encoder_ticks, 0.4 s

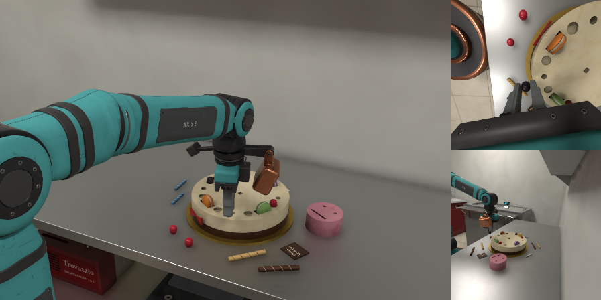R joints 8 -7 113 0 73 67, 573 -74 905, 1 0 -100, 97 25 1, 19. Camera -293 -430 1489, 83 35 -43, 39 -92 1
2141,1970,3330,2047,2884,2815,19

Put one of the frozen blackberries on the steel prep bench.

2121,1930,3438,2049,2822,3012,12
